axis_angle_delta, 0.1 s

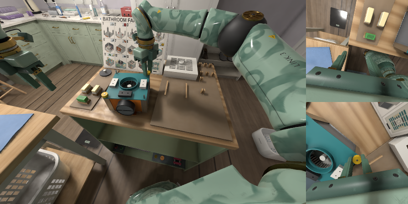R 617 -126 971, 0 0 -100, 55 -83 0, 24. L 578 282 1014, 0 0 -100, -47 -88 0, 60. Base. Head -17 50. Camera 185 -23 1265, 61 -19 -77, -29 -96 0

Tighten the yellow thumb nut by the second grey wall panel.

right position: -0.1 0.1 0.0; rotation: 0.00 -0.01 -1.00 24.5; gripper: 2.2
left position: 0.0 0.0 0.0
base: 0.0 0.0 0.0
head: 0.1 0.0
